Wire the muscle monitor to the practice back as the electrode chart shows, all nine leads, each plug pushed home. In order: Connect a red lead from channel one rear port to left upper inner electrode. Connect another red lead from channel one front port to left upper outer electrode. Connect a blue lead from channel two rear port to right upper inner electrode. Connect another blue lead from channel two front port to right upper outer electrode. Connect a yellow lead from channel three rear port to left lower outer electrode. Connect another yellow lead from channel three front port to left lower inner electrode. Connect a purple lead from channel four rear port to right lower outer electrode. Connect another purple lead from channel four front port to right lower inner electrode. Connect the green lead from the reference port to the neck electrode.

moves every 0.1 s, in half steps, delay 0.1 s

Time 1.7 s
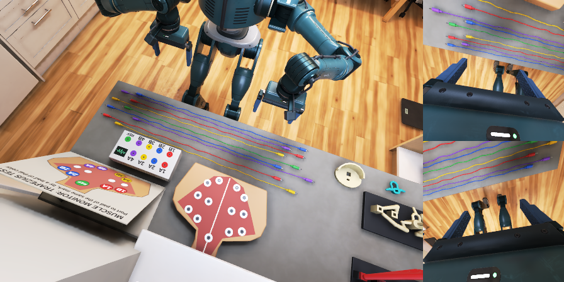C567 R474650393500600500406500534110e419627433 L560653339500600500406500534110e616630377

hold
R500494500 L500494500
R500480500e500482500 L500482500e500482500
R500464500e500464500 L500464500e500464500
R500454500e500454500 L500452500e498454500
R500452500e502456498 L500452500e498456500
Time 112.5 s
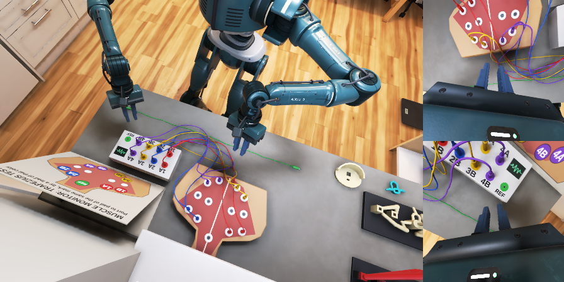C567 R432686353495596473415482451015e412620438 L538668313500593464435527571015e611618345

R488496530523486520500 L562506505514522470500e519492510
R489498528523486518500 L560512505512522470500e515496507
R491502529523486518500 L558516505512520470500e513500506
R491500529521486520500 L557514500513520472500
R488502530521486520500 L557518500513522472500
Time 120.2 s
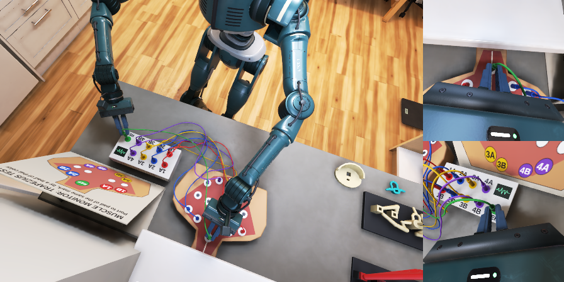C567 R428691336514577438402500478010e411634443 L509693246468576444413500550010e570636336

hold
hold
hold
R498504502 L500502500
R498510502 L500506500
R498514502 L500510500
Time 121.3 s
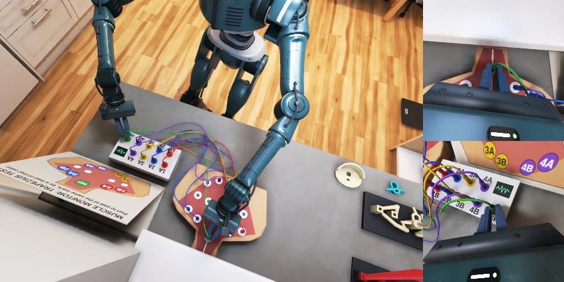C567 R428695336514576437402500478010e412636443 L509697245468576444413500550010e568638336

hold
hold
R498512502 L500510500
R498520500 L500520500
R498524500 L500524500
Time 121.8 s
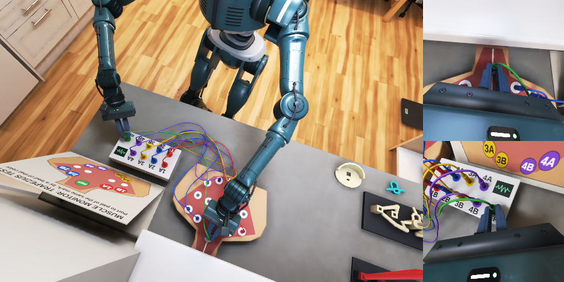C567 R428697336514576437402500478010e413637443 L509698246467576443413500550010e568638337

R498526500 L500528500
R498526500 L500526500
L500522500
R498522500
hold
R498516500 L500516500
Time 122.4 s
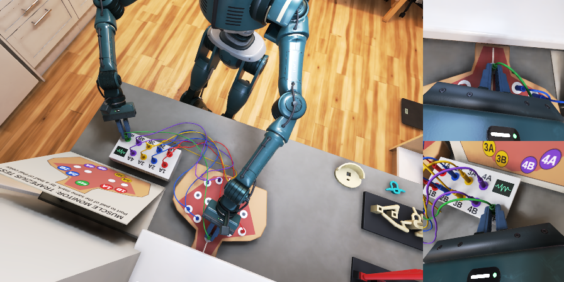C567 R428698336514576436402500478010e413638443 L509699245467575443413500550010e567639337

R498508500 L500510500e496492497
R498504500 L500504500
R498500500 L500500500
hold
hold
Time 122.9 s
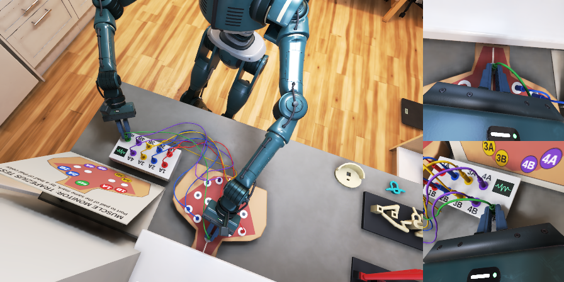C567 R428698336514577437402500478010e413637443 L509699245468576444413500550010e567638337

R498500502500500500515 L500500500502500498514
R498500502500500500509 L500500500500500498509
L500498500500500500500
R502498498 L500498500
R499484504 L505484505
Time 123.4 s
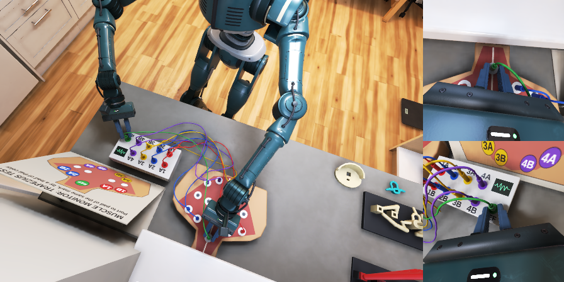C567 R428698336514577437402500478019e413637443 L509699245468577444413500550019e567637337

R496462513 L511458516
R489442528e476464532 L521430528500500500526
R482432545e469456545 L528414538
R473436558500500500526 L533410541
R470448564 L539412544
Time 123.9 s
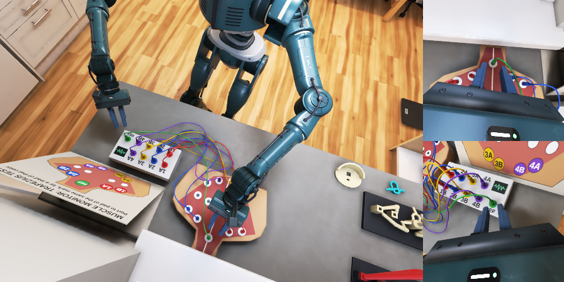C567 R424683345514576437402500478020e406629454 L515681253468577444413500550039e586628336

R468462561 L543424540
R470472553 L545438533
R476482544 L538454525
R482488533 L531470518e536480513
R488494522 L522484512
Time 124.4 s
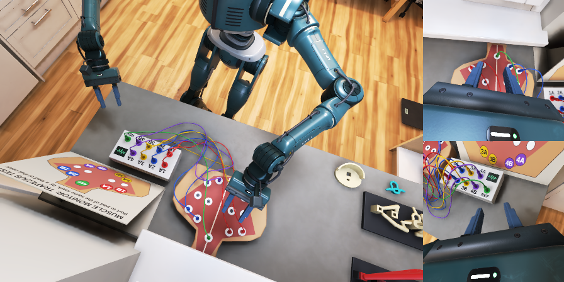C567 R416675360514576437402500478045e402625468 L527664262468577444413500550045e602622340

R494498509 L509492506
hold
L500500498
R500500502
R500500502 L500500500
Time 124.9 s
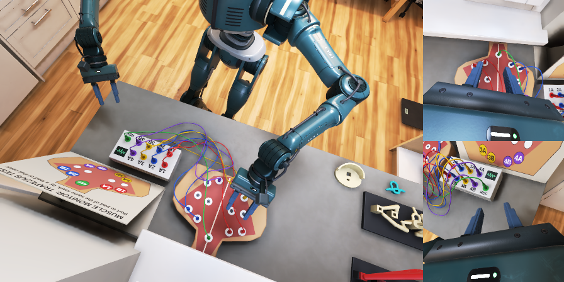C567 R416675360514577437402500478045e402625469 L527664262468577445413500550045e603621341

hold
hold
hold
hold
hold
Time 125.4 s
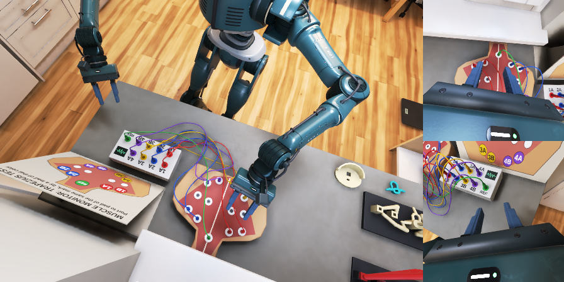C567 R416675360514577437402500478045e402625469 L527664262468577444413500550045e603621341

hold
hold
hold
hold
hold
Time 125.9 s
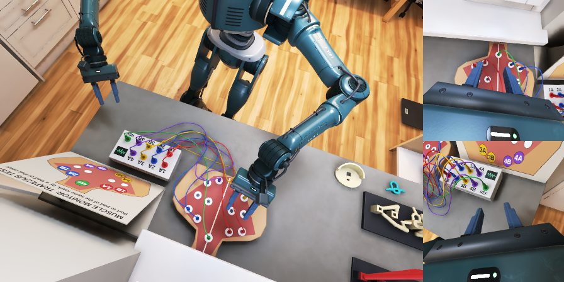C567 R416675360514577437402500478045e402625469 L527664262468577445413500550045e603621340

done
